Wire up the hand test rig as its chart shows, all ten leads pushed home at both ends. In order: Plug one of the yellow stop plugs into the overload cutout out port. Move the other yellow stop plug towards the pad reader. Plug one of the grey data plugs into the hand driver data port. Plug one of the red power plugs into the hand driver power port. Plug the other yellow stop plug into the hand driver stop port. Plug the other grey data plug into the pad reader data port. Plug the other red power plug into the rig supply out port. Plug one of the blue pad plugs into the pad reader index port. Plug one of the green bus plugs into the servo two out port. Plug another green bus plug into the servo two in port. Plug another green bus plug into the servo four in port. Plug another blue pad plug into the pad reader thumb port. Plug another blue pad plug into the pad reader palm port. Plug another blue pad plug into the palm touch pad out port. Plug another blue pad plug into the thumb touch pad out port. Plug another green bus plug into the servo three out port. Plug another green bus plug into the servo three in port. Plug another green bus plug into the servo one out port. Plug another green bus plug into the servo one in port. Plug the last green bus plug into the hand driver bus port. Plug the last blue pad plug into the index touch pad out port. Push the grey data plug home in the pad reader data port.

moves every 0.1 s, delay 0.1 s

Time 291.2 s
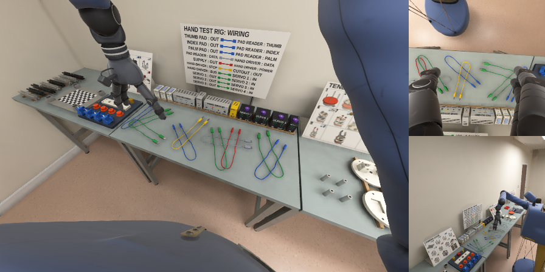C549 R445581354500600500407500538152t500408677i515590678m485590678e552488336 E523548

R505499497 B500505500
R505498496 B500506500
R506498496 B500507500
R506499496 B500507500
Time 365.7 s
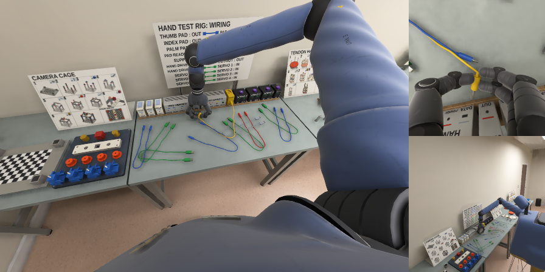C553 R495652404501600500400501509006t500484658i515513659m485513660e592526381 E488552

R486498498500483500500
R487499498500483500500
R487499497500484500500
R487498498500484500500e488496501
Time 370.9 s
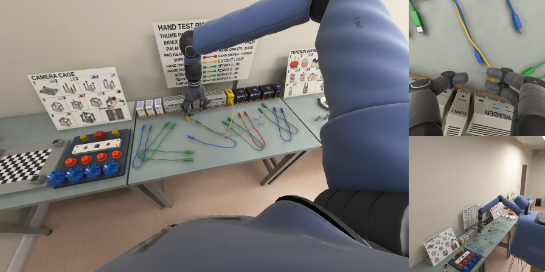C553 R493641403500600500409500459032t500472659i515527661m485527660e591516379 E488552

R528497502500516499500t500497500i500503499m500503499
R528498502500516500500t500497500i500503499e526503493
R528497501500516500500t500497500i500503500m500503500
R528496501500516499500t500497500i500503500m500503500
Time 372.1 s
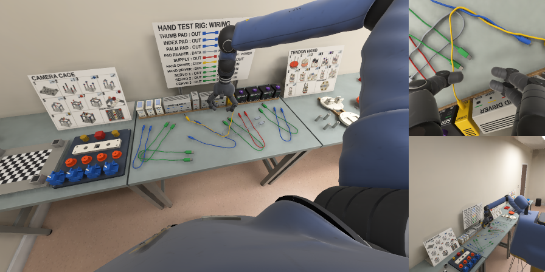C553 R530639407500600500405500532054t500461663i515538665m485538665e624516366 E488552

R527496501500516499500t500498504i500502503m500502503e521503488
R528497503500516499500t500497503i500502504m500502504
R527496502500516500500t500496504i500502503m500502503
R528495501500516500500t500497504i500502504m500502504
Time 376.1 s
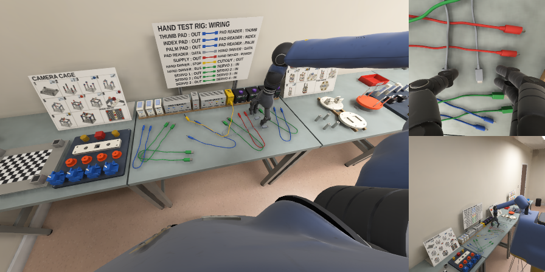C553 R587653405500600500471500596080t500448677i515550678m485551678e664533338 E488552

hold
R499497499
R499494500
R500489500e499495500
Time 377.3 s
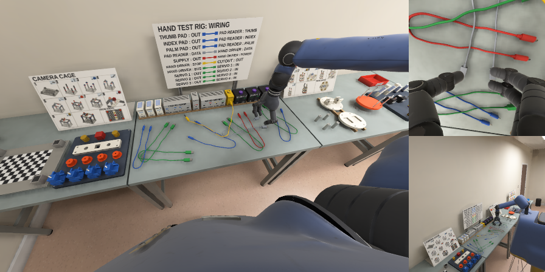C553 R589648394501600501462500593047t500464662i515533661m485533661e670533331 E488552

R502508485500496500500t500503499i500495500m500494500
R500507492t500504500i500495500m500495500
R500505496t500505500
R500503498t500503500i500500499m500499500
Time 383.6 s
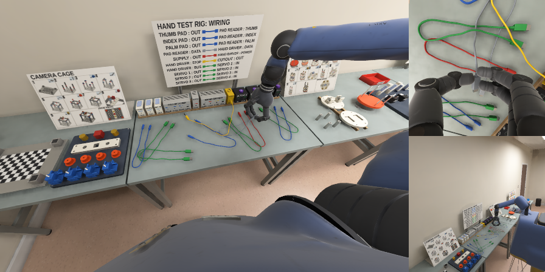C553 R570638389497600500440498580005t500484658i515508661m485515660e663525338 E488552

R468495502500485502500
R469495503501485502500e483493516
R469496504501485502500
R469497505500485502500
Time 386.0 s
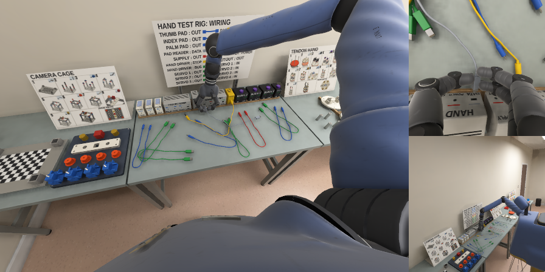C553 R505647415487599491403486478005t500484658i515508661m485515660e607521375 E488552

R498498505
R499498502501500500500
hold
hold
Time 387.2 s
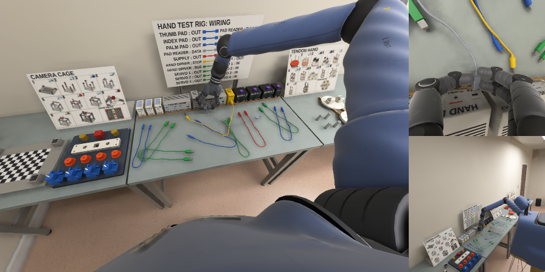C553 R505646416470595488407468480005t500484658i515508661m485515660e618527372 E488552

R501498500497501512500
R501499499497501511500
R500497500498501510500
R500498500498501509500
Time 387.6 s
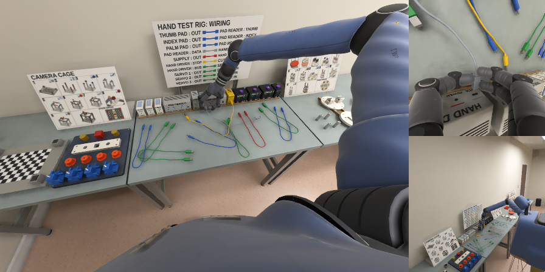C553 R506646416455588484414453483005t500484658i515508661m485515660e628534368 E488552

R500498501499500506500
R499498502
R498499502500500501500
hold
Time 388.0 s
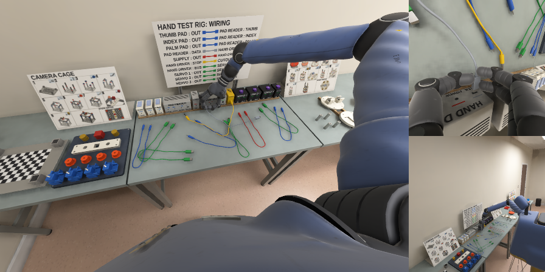C553 R505646417449584483417446484005t500484658i515508661m485515660e633538366 E488552

hold
hold
hold
R499500500
R499501501499500501500
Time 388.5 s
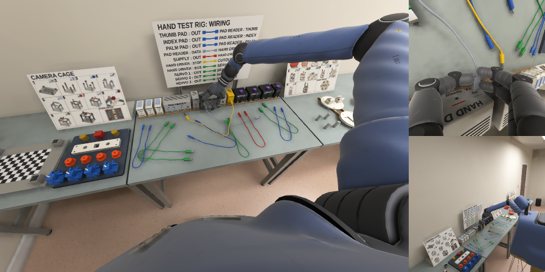C553 R505646418448584483417446484005t500484658i515508661m485515660e633538366 E488552

R499501501
R499501501500500501500
hold
hold
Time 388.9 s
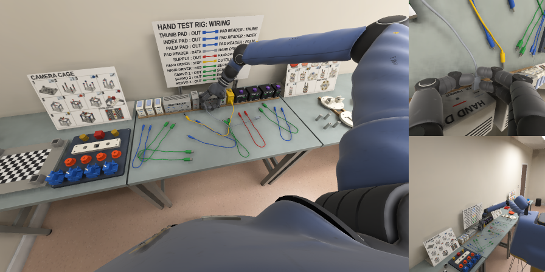C553 R505647418447583482418445484005t500484658i515508661m485515660e633539366 E488552

hold
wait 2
R498499498
hold
R499499499500499500500
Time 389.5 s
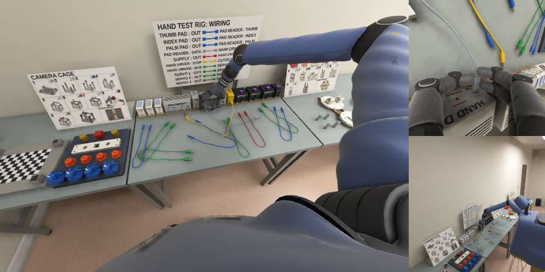C553 R505647418447583483418445484005t500484658i515508661m485515660e633540366 E488552

R499498500
R499498500
R499498500
R499498501
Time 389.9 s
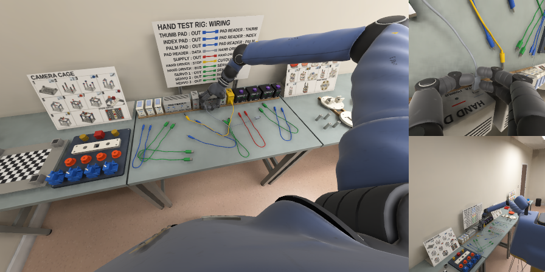C553 R505647418447583482418445483005t500484657i515509661m485515660e632540367 E488552

hold
R499499501
hold
R499498501
R499498502
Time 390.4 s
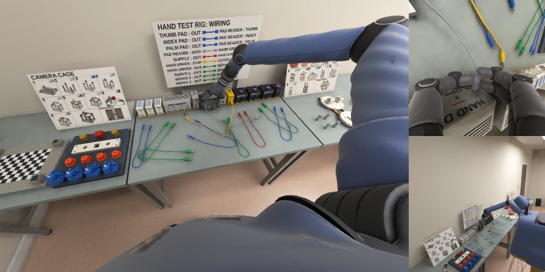C553 R505647419447583482418445483005t500484657i515509661m485515660e632540367 E488552

hold
R499499499
hold
hold
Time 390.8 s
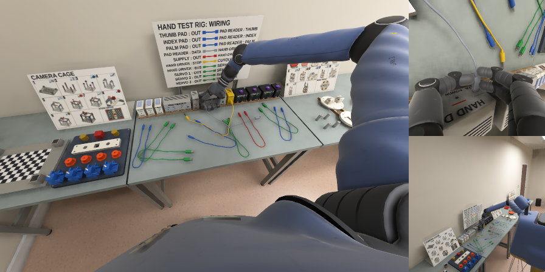C553 R505647419447583482418445483005t500484657i515509661m485515660e632540367 E488552

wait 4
R499499500
R499498501
R498498502
R498499503
R498499504
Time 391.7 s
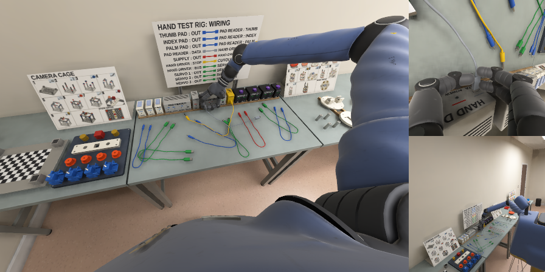C553 R505647419447583482418445483005t500484658i515509661m485515660e632540367 E488552

R498499505
R498499505
R498499505
R498499505
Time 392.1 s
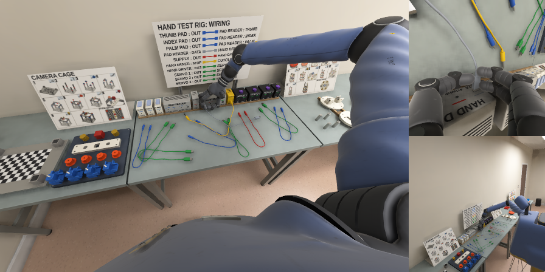C553 R505647420447583482419444483006t500484658i515509661m485515660e631540368 E488552

R498499505
R498499505
R498499505
hold
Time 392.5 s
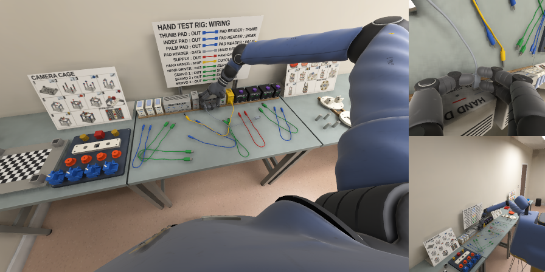C553 R504647421447583482419444483006t500483658i515509662m485516660e631540368 E488552

hold
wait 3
R498499502500500501500
R498499502500500502500
R499499501499500504500
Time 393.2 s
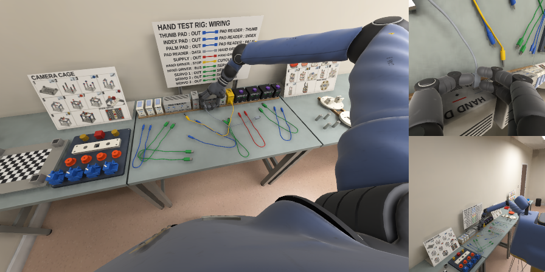C553 R505647421446582482419444483007t500483658i515509662m485516660e632541367 E488552

R499499500499500505500
R499499500499500505500
R499499500499500505500
R499499500499500505500
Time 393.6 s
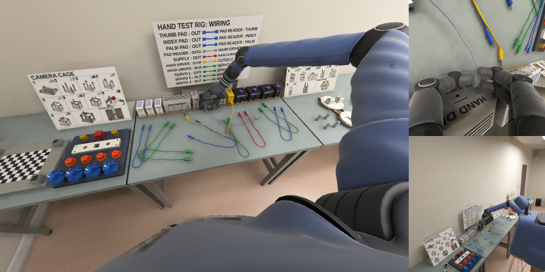C553 R505647421441579481423439484007t500483658i515509662m485516661e634543366 E488552

R499499500499500504500
hold
hold
hold
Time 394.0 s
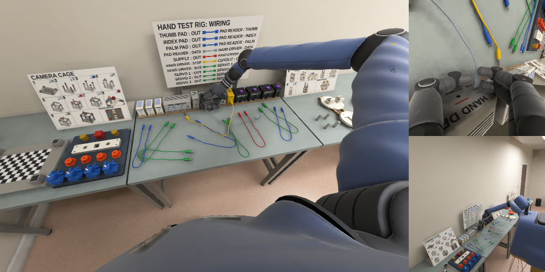C553 R504647421437575480426434485007t500483658i515509662m485516661e637546364 E488552

R498499501
hold
R499498502
hold
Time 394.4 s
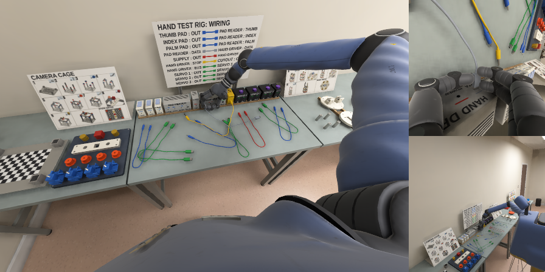C553 R504647421437575480426434485007t500483658i515509662m485516661e636546365 E488552

R498499503
hold
R498498504
hold
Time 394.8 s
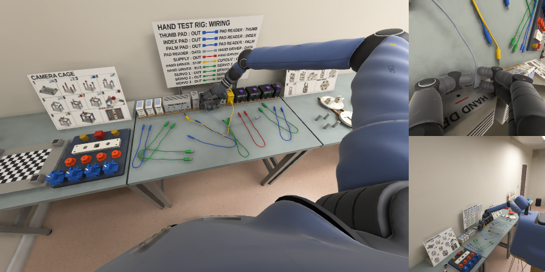C553 R504647421437575480426434485007t500483658i515509662m485516661e636546365 E488552

R498498504
Ri500490494m500491495
R498498504
R498498505
hold
R499499499500500500500
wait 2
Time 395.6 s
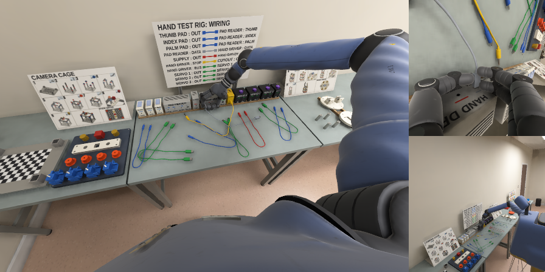C553 R504647422437575481427434483006t500483658i515509662m485516661e636546365 E488552

hold
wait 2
R499499499t500506497i500493496m500494497
Rt500502499i500498499m500498499
R500499497t500499500i500501500m500501500
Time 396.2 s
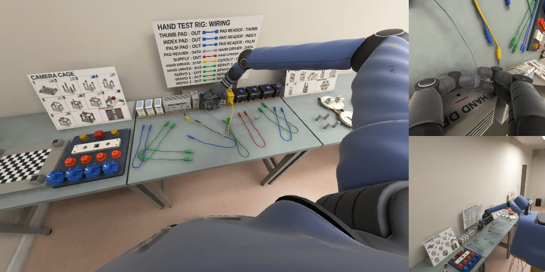C553 R504647421437575481427434484007t500483658i515509662m485516661e637546364 E488552

Rt500497500i500503500m500503500
R500499497t500496500i500504500m500504500
Rt500495500i500506500m500505500
R499498498500500498500t500494500i500513499m500507500
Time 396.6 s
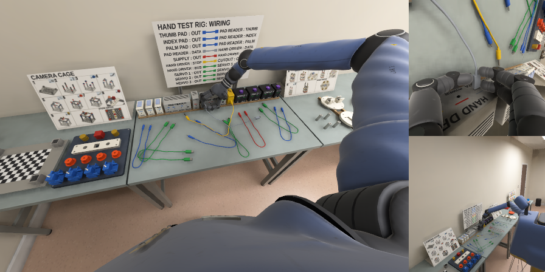C553 R505648420437575480426434484015t500479658i515513662m485519661e637546364 E488552

R499498498501500496500t500496501i500510499m500504500
R499498498503499493500i500507499
R499499498504499490500i500502499m500500499
R498500497504499487500
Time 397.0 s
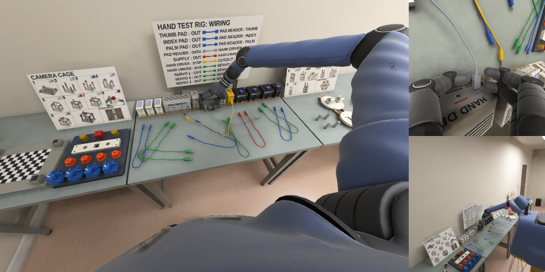C553 R505648420443580482422440482026t500475659i515523661m485523661e635544365 E488552

R498500497505498485500
R497499498505498484500e469475514
R498499499505498484500
R499500498505498484500
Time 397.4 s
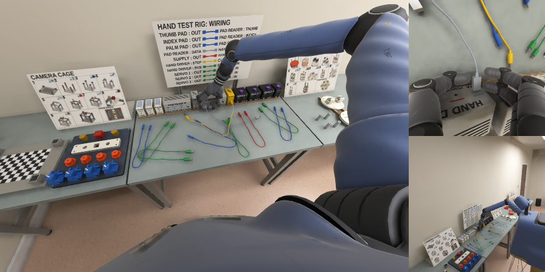C553 R505648420462591487412460476026t500475659i515523660m485523660e625534370 E488552

R499500497505498484500
R498500497505498484500
R498500497505498484500
R498500498505498486500
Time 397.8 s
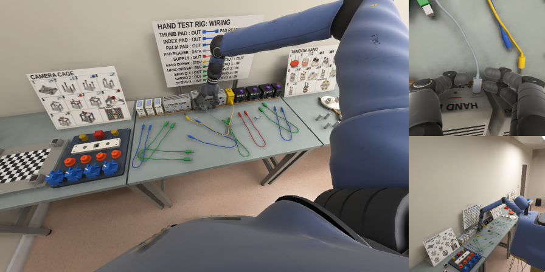C553 R505649419486599494405485471026t500475659i515523660m485523660e607524376 E488552

R498500498505499488500e465486509
R498499498503499491500
R498498499502499494500
hold
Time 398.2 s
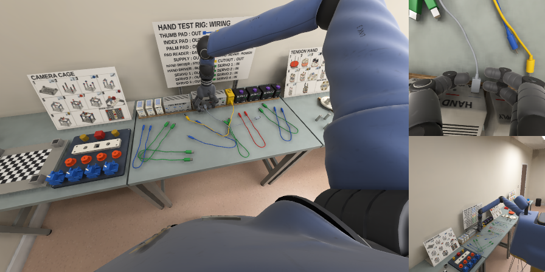C553 R506650419499600499405498469026t500475659i515523660m485523660e598520378 E488552

R499499499
hold
hold
hold
R499499500t500502499i500499500m500499500
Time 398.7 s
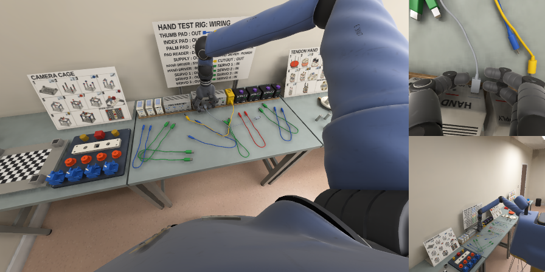C553 R505650419500600499405500469026t500475659i515523660m485523660e595519379 E488552

Rt500504498i500497499m500498499
Rt500505500i500495500m500495500
Ri500495500
Rt500503501i500496501m500496501
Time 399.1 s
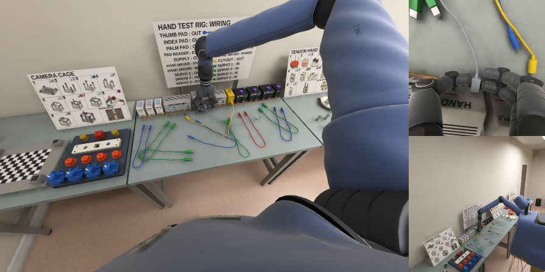C553 R505650420500600499405500469018t500479658i515520660m485520660e595519379 E488552

Rt500498500i500495500m500496500
Ri500495500m500495500
Ri500495500m500495500
Ri500495500m500501500
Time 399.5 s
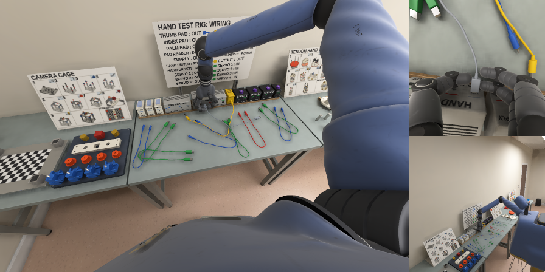C553 R505650420500600499405500469014t500478658i515514660m485516660e595519379 E488552

Ri500495500
Ri500495500
Rt500504499i500499499m500496499
Rt500508497i500497497m500493497
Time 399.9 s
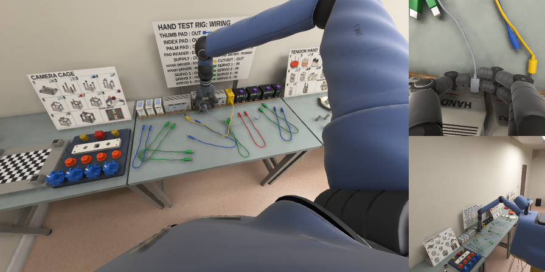C553 R505650420500600499405500469013t500477658i515509660m485517660e595519379 E488552

Rt500507498i500498498m500494498
Rt500506498i500497498m500494498
Rt500506498i500496498
Rt500507497
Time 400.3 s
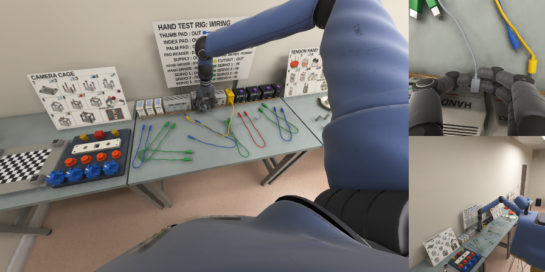C553 R505650420500600499405500469009t500480658i515510660m485514660e595519379 E488552

Ri500495498m500493498
R499499500t500507497
Rm500493497
R499498501t500508497i500494497m500492497
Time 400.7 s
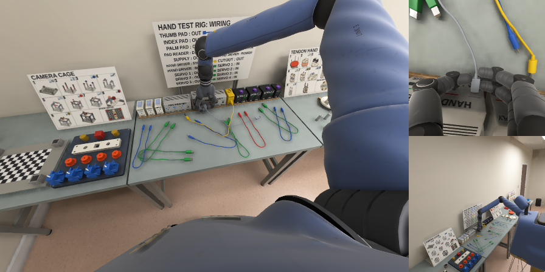C553 R505650420500600499405500469009t500480658i515510660m485514660e595519379 E488552

R499498502t500509496i500493496m500492496
Rm500491496
R498499503
hold
R499498503
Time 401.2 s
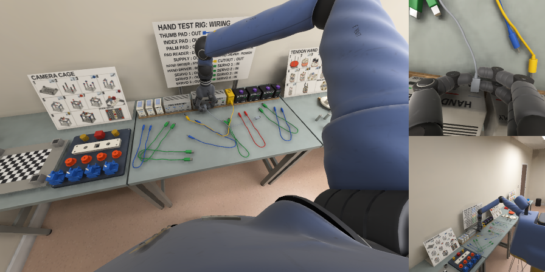C553 R505650421500600499405500469009t500481659i515510660m485514660e595520379 E488552

R499498504
hold
R499498504
hold
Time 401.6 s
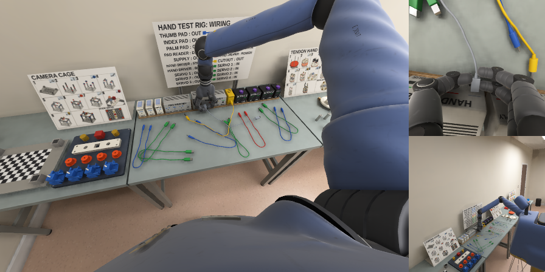C553 R505650421500600499405500469009t500481658i515510660m485514660e595520379 E488552

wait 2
R499498502i500494497m500492497
R499499501t500505498i500500498m500497498
R499499501t500497500i500510500m500506499
R499498500t500495501i500511500m500508500
